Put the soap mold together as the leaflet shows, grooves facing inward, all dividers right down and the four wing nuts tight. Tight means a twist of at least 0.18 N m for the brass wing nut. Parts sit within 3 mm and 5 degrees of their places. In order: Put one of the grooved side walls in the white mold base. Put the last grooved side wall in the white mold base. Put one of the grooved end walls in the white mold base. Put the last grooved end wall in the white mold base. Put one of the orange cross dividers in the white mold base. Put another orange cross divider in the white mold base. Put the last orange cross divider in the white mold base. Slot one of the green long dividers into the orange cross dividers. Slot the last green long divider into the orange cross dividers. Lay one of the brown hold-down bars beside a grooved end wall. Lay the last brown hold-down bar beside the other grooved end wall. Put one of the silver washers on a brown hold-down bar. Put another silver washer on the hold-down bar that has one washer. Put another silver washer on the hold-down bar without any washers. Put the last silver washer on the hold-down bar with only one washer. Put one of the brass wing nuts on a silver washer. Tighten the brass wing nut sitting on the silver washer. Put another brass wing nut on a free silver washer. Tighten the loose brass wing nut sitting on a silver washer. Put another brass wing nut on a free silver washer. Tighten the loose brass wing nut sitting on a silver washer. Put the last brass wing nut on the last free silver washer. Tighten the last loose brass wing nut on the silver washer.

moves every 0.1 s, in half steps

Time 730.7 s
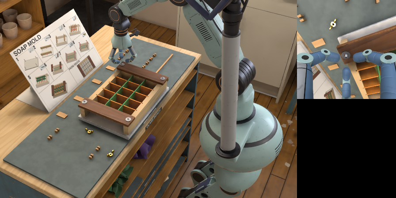C541 R468762613500600500520500402031t500476633i520512633m479512633e529654573

R500492500
R500504500
hold
hold
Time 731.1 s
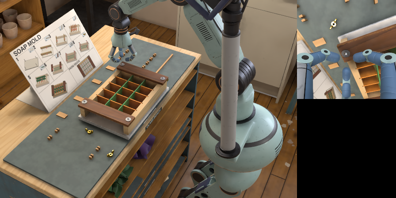C541 R468761613500600500520500402031t500476633i520512633m479512633e529654573

hold
Rt500498502i502501502m498501502
Rt500486510i513507510m488507510
Rt500468515i531518516m469518516
Rt500451512i543525512m457525512
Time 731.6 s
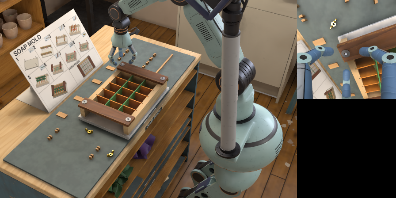C541 R468761613500600500520500402079t500453646i541524647m459523647e529654573

Rt500462504i537521503m463522503
Rt500475498
Rt500489498
Ri503502499
hold
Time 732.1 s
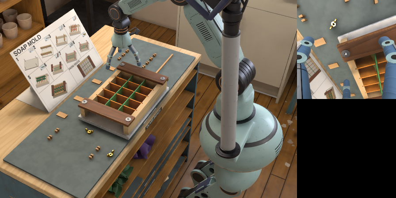C541 R468761613500600500520500402142t500419647i570540647m430541647e529654573

R501498504500502500500t500513500i490494500m510494500
R504490512t500512500i490494500
R506486519500504500500t500510499i491495499m509495499
R507484524500504500500t500506499i492495499m509495499
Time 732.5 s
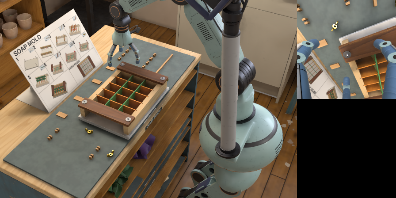C541 R468760615500600500519500402125t500429647i561535647m439535647e530654573

R507486528500506500500t500506500i490495500m510494500
R511490536500508500500t500506500i490494500m511494500
R511498540501508498500t500506500i489494500m511494500
R511506540501508498500t500507500i490494500m510494500
